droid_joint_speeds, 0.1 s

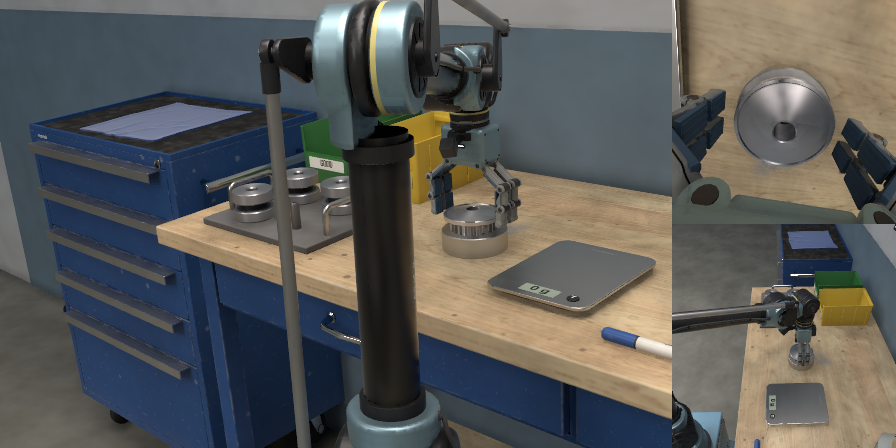R joints -28 1 103 0 90 28, 740 252 55, 0 0 -100, 0 100 0, 120. Camera -406 -653 570, 64 69 -33, 71 -70 -9

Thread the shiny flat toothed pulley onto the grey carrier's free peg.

[0.01, -0.05, -0.25, 0.00, 0.00, -0.01, 0.00]
